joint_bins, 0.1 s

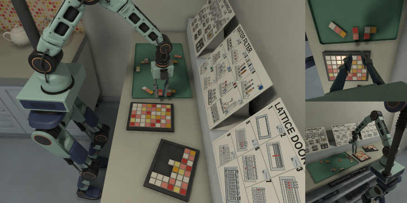R joints -2 35 9 105 -9 41 90, 511 77 85, 0 0 -100, 96 28 0, 32. Torso joints 403. Base. Camera 515 -697 835, -4 69 -73, 100 7 1

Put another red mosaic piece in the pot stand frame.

119 130 125 127 130 128 142 59 128 128 128 128
